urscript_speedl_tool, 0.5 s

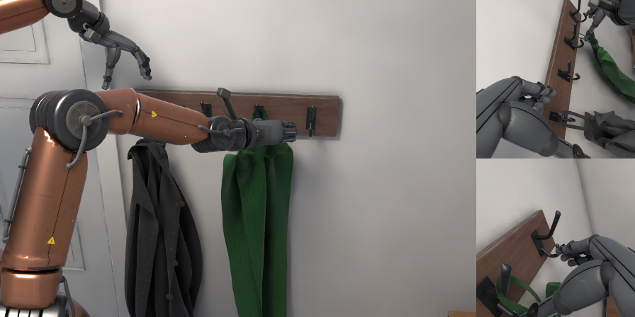R 73 496 1115, 11 37 92, 99 -1 -11, 81, tips 13 -10 103, 17 90 104, 3 89 105, -10 90 102. L -236 372 1083, 0 100 0, -78 0 -62, 81, tips 13 10 103, 18 -89 104, 3 -89 105, -11 -90 102. Camera 2098, 0 46 89, 100 0 0

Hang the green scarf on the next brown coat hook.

speedl(in_tool([0.015, 0.005, 0.020, 0.00, 0.00, 0.00]), a=5) # right
rq_move(0) # right
set_thumb([0.000, 0.000, 0.000]) # right
set_index([0.000, 0.000, 0.000]) # right
set_middle([0.000, 0.000, 0.000]) # right
set_ring([0.000, 0.000, 0.000]) # right
speedl(in_tool([0.000, 0.000, 0.000, 0.00, 0.00, 0.00]), a=5) # left
rq_move(0) # left
set_thumb([0.000, 0.000, 0.000]) # left
set_index([0.000, 0.000, 0.000]) # left
set_middle([0.000, 0.000, 0.000]) # left
set_ring([0.000, 0.000, 0.000]) # left
